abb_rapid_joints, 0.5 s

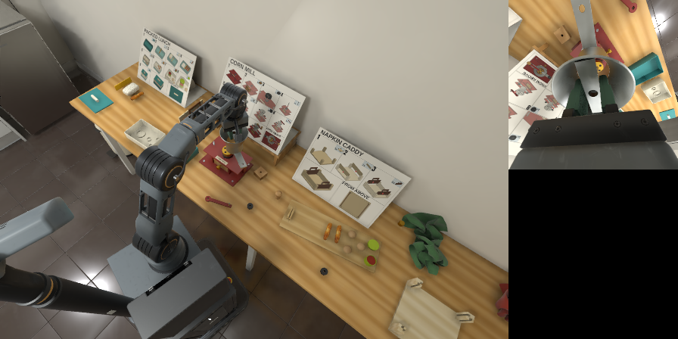R joints 70 17 80 0 83 -55, 221 -436 341, 0 0 -100, 26 97 0, 22. Torso joints 530. Base. Camera -312 -67 1121, 39 -36 -85, -61 -79 5
MoveAbsJ [69.8,17.1,79.7,-0.1,83.3,-54.9], vmax, fine, tool0;
g_MoveTo 21.8;
Set_torso [530.0];
Set_base [0.0,0.0,0.0];

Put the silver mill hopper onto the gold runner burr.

MoveAbsJ [64.0,25.8,70.4,-0.1,83.9,-69.0], vmax, fine, tool0;
g_MoveTo 1.3;
